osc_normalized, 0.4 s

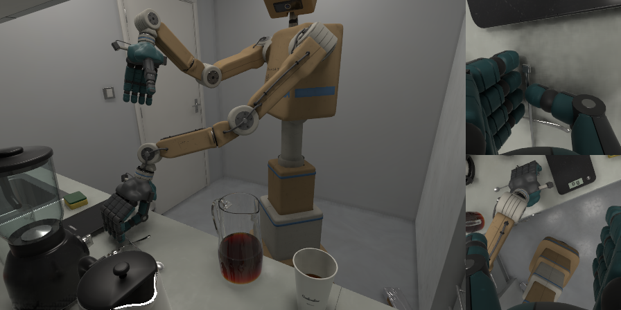R 637 85 442, 15 33 -93, 38 -89 -26, 156, tips 0 -96 181, 43 93 184, 14 93 184, -14 93 184, -43 93 184. L 731 299 21, 40 22 -89, -69 -57 -45, 5, tips 0 -10 166, 43 -42 183, 14 -42 183, -14 -42 183, -43 -42 183. Camera 515 1084 527, -19 -92 -33, -98 21 -4

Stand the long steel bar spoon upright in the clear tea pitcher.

[0.000, 0.000, 0.000, 0.000, 0.000, 0.000, -1.00, 0.000, 0.000, 0.000, 0.000, 0.000, 0.000, 0.000, 0.000, 0.000, 0.000, 0.000, 0.000, 0.000, 0.000, 0.000, 0.018, 0.016, -0.016, 0.000, 0.000, 0.000, 0.93, 0.000, 0.000, 0.000, 0.000, 0.000, 0.000, 0.000, 0.000, 0.000, 0.000, 0.000, 0.000, 0.000, 0.000, 0.000]
